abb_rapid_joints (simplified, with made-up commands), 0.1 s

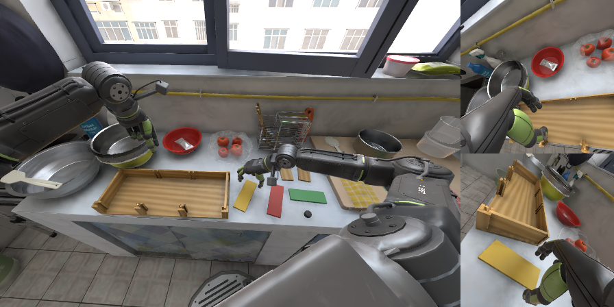R joints 28 73 -50 116 67 -42 0, 408 -278 48, -1 0 -100, 78 63 -1, 71, tips 15 4 124, 23 92 125, 6 90 125, -10 40 66, -22 39 59. L joints 96 19 -82 80 77 -90 60, 542 36 270, -30 -2 -95, -95 1 30, 37, tips 15 -21 124, 23 -72 125, 6 -73 125, -10 -40 66, -21 -39 60. Torso joints 420. Base. Head -25 45. Camera 97 -36 611, 64 -30 -71, -42 -91 0
T_ROB_R: MoveAbsJ [28.2,73.3,-50.1,115.8,67.4,-41.8,-0.2], v10, fine, tool0;
T_ROB_R: g_MoveTo 71.4;
T_ROB_R: Set_thumb [15.0,4.2,124.3];
T_ROB_R: Set_index [23.2,91.7,125.0];
T_ROB_R: Set_middle [6.3,89.6,125.3];
T_ROB_R: Set_ring [-9.9,40.2,65.6];
T_ROB_R: Set_little [-21.6,39.0,59.3];
T_ROB_L: MoveAbsJ [96.0,18.5,-82.1,79.7,77.3,-90.1,60.2], v10, fine, tool0;
T_ROB_L: g_MoveTo 36.8;
T_ROB_L: Set_thumb [14.9,-20.8,123.9];
T_ROB_L: Set_index [23.4,-72.5,125.3];
T_ROB_L: Set_middle [6.3,-72.7,124.8];
T_ROB_L: Set_ring [-9.8,-39.9,66.4];
T_ROB_L: Set_little [-20.9,-39.0,59.5];
Set_torso [419.9];
Set_base [0.0,0.0,0.0];
Set_head [-24.9,45.0];

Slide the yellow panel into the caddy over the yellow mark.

T_ROB_R: MoveAbsJ [26.5,72.0,-50.4,114.1,66.0,-40.1,-0.9], v100, fine, tool0;
T_ROB_R: g_MoveTo 65.9;
T_ROB_R: Set_thumb [15.0,5.2,124.3];
T_ROB_R: Set_index [23.2,88.7,125.0];
T_ROB_R: Set_middle [6.3,88.6,125.3];
T_ROB_R: Set_ring [-10.0,39.5,64.8];
T_ROB_R: Set_little [-21.0,38.2,58.5];
T_ROB_L: MoveAbsJ [96.1,18.5,-82.0,79.6,77.4,-90.1,60.2], v10, fine, tool0;
T_ROB_L: g_MoveTo 37.2;
T_ROB_L: Set_thumb [15.1,-21.0,123.9];
T_ROB_L: Set_index [23.4,-73.0,125.3];
T_ROB_L: Set_middle [6.4,-72.8,124.8];
T_ROB_L: Set_ring [-9.9,-40.0,66.6];
T_ROB_L: Set_little [-20.9,-39.0,59.9];
